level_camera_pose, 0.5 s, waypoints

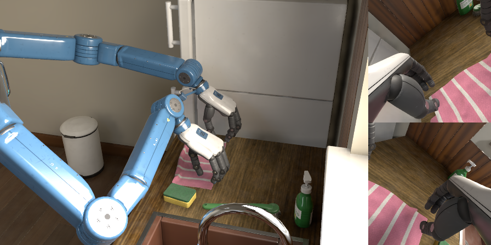R 43 945 1232, 0 100 -1, 97 0 -26, 34, tips 21 39 177, 29 94 178, 6 94 178, -18 95 172, -39 98 155. L 102 948 1465, -1 100 0, -96 0 27, 34, tips 21 -39 176, 30 -94 178, 5 -94 178, -18 -95 173, -39 -98 155. Camera 1001, -2 52 86, 100 4 0
R511736558500600499597500474034t500500500i500500500m500500500r500500500l500500500 L526737616499600500404500527034t500500500i500500500m500500500r500500500l500500500

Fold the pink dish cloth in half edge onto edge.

R511746558499600500597501475034 L528747617500600500404500528034
